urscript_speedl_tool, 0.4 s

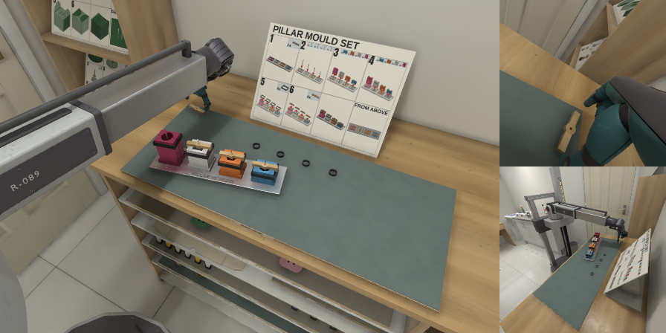R -196 660 899, -1 100 0, -76 -1 65, 50, tips 15 0 122, 15 95 121, 6 36 86, -9 31 79, -18 33 70. Base. Camera 710, -2 74 67, 100 3 0

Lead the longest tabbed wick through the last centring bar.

speedl(in_tool([0.003, 0.006, 0.046, 0.00, 0.00, 0.00]), a=5)
rq_move(153)
set_thumb([0.000, 0.025, 0.000])
set_index([0.000, -0.024, 0.005])
set_middle([0.000, 0.000, 0.000])
set_ring([0.000, 0.000, 0.000])
set_little([0.000, 0.000, 0.000])
set_base([0.000, 0.000, 0.000])
